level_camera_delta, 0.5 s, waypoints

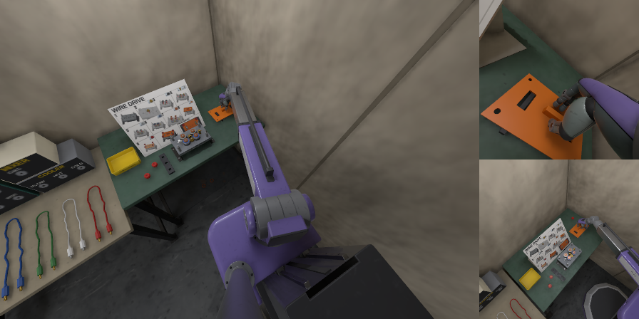R -106 779 876, 0 100 0, -59 0 80, 24, tips 16 28 122, 24 67 123, 6 67 123, -8 31 78, -18 33 70. Base. Camera 826, 0 86 50, 100 0 0

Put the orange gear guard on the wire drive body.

R500512499500500500493t499505499i500495499m500496500r500500500l500499500 B500500500
